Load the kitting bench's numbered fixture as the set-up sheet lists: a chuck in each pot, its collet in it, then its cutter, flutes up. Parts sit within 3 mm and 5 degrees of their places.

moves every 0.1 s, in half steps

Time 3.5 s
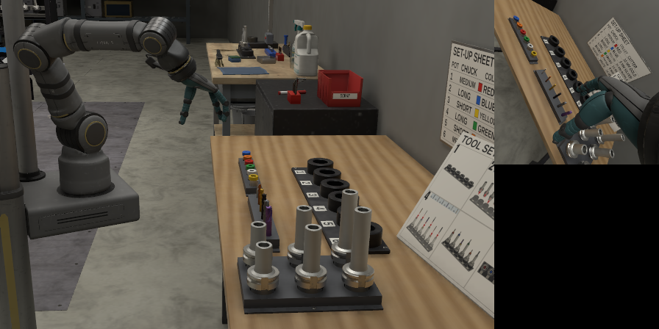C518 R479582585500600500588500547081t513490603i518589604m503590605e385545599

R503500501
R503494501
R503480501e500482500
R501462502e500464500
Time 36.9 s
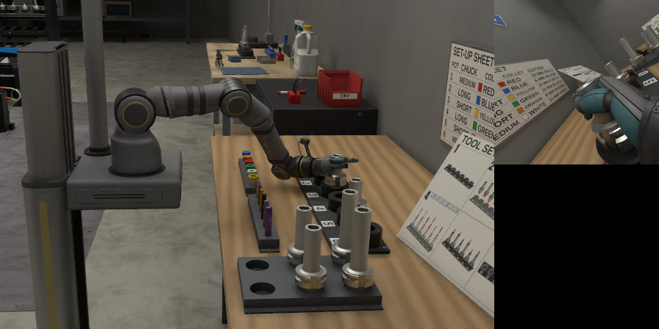C518 R581630659600496503502475403000t522560583i519562605m503523568e496582649

Rt497474518i500518500m501506513
Rt498475515i499518500m501507513
R501500497t497471510i500518497m501509512
R501502497501500497500t499470507i500505500m501510512
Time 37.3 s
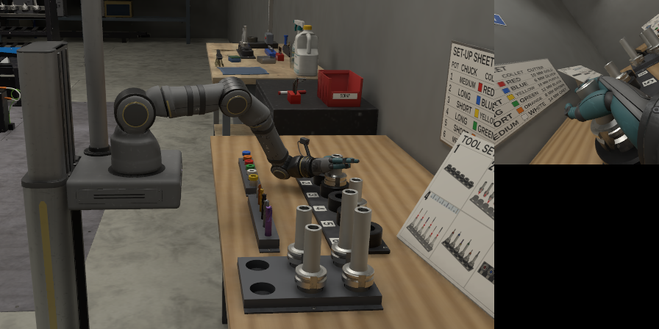C518 R581630659600496503502476403016t520529602i519584604m504532585e496581649

Rt500469504i499498500m500511511
Rt501476501i499494501m500513510
Rt501485499i499496501m500514509
Rm500515508
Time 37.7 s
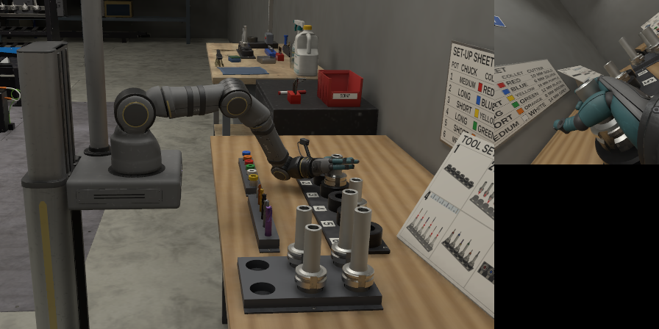C518 R581630659600495503502476403050t520501604i518580605m504549598e496582649

Rm500516507
Rm500517505
Rm499518504
Rm499517502
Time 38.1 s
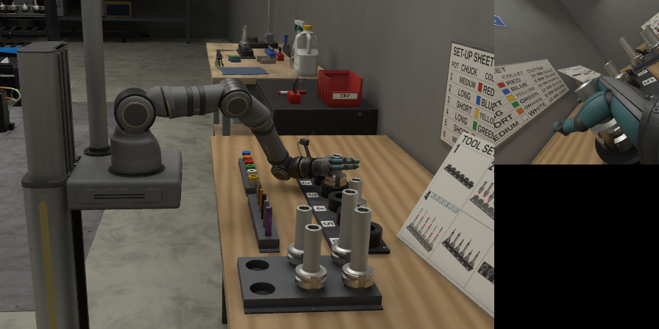C518 R581630659600495503502476403062t520499604i518579605m504570605e496582649

R502490499t492500500i502500500m501512500
R502474499
R502454499
R502438499
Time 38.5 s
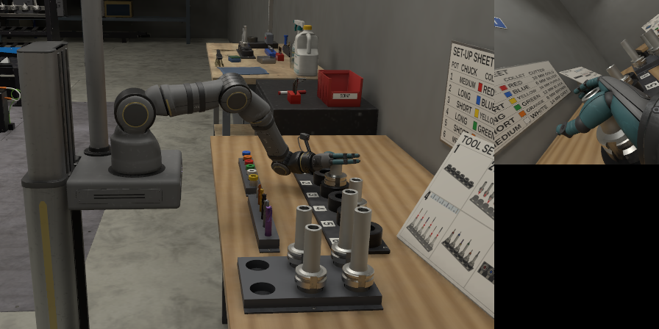C518 R581624659600495503502476403067t513500604i520579605m505579605e495579648

R498434496
R495440487
R484452468503500501500
R471458443
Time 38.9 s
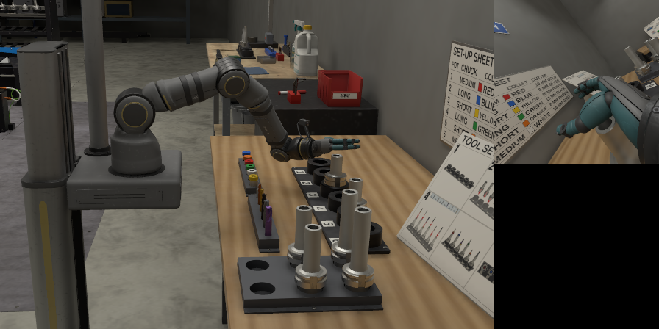C518 R579614655600496503502477403067t513500604i520579605m505579605e494568645

R460464421503500501500
R454468402503500501500e478436442
R452476392
R452482388504502500500
